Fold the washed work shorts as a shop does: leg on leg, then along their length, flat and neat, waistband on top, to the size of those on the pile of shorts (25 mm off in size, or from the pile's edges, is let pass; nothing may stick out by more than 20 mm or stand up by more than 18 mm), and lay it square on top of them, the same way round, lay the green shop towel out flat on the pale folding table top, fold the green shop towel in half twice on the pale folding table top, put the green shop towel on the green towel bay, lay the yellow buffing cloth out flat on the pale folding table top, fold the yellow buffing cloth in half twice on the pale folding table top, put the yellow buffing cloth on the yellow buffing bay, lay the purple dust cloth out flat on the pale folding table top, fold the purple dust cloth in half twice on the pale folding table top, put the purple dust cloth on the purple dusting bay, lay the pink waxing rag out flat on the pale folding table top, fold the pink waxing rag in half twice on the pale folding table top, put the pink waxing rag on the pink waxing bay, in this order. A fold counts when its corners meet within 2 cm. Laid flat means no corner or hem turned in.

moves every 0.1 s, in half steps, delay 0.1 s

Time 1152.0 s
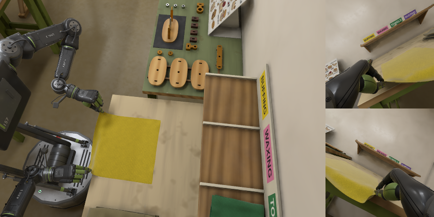C562 R412780317575565513567426493000t514542626i517553626m506544574r490540566l479539560e354736242 L419772388551582474417555509000t515461625i518449625m507455563r490457556l478458551e380726477

Ri501496499
Rt501506498i501494498m500500499r500500499l500500499
Rt502510497i502491497m500500497r500500497l500500497
hold
Rt501509497i501491497m500500497r500500497l501500497
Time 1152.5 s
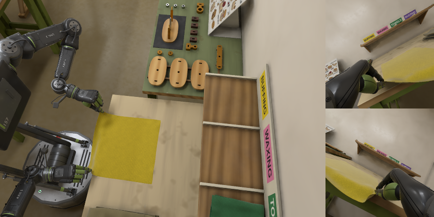C562 R412780317575565513566426493000t514543625i517553626m506544573r490540565l479540559e354736242 L419772388551582474417555509000t515461625i518449625m507455563r490457556l478458551e380726477

Rm500500497r500500497l501501498
Rm500500497r500500497l501501498
Rm500500497r500500497l500500498
Rm500500497r500500497l500500498
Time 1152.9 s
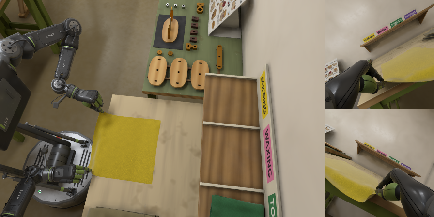C562 R412780317575565513566426493000t514543625i516553626m506544569r490540561l479540555e354736242 L419772388551582474417555509000t515461625i518449625m507455563r490457556l478458551e380726477

Rm500500497r500501498l500500498
Rm500500497r500501498l500501498
Rm500501498
R498496500500500498500t501505498i501494498m500501500 L500500500
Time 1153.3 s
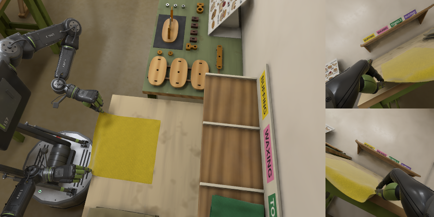C562 R412780317575565513566426493000t514543625i516553626m506544565r490541558l479541552e354736242 L419772388551582474417555509000t515461625i518449625m507455563r490457556l478458551e380726477

R498492498501500494500t500488501i499511501m500500504r500500502l500500502 L500504498
R499490494499500490500t501470501i499526501m500499507r500499506l501498505 L502508498
R499488492498500488500t501465501i498537500m500498506l500499504 L502512498
R497490492498500486500t500469498i499530498m500499504 L502514498
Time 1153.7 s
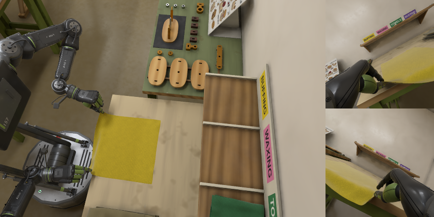C562 R412779316577562513563423493007t514531626i516563627m506544569r490541560l479540554e354736242 L420773388551582474417555509000t515461625i518449625m507455563r490457556l478458551e380726476

R497494493498500486500t500482498m500500503r500500502l500500502 L502514498
R496500497499500490500r500500502 L502510498
R498502502l500500502 L500510498
R498506502r500500502 L500508498
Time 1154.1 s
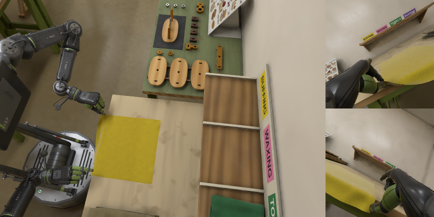C562 R412777315583555512556417494052t515501625i515593625m506543574r490540565l479540558e353737242 L421776387551582474417555509000t515461625i518449625m507455563r490457556l478458551e380728475

R497508504l500499501 L502506500e507500495
R497512504e509506507 L502506500
R497518504 L502504500
R497520506 L502502500
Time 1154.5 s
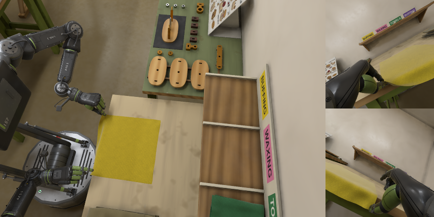C562 R412780315583555513556417494053t515500624i515593625m506543574r491540566l479539559e354739244 L421778387551582474417555509000t515461625i518449625m507455563r490457556l478458551e381728475

R495522507 L500502500
R497522508
R497520506
R497514504 L500498500
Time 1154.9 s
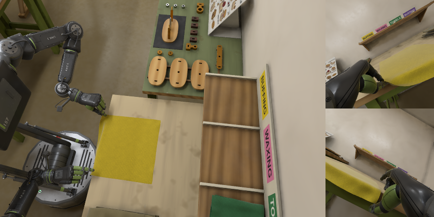C562 R411784317583555513556417494053t515500624i515593625m506543574r491540566l479539559e354742246 L421779387551582474417555509000t515461625i518449625m507455563r490457556l478458551e381729474

hold
hold
hold
R504500503498500498500
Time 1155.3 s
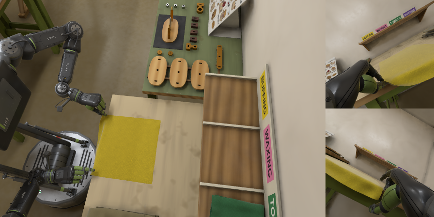C562 R411786317583555512556417494053t515500624i515593625m506543574r491540566l479539559e354743247 L421779387551582474417555509000t515461625i518449625m507455563r490457556l478458551e381729474

R507502505
R513506508498500498500
R517508506499500496500
R521504505
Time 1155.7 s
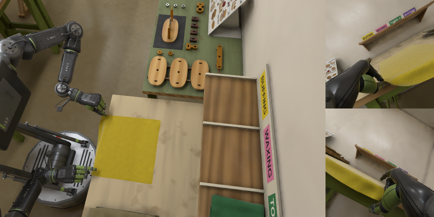C562 R413788318584553512554416495053t515500624i515593625m506543574r491540566l479539559e355744248 L421779387551582474417555509000t515461625i518449625m507455563r490457556l478458551e381729474

R526502502500500498500
R531500498e518494505
R529498496
R520494499
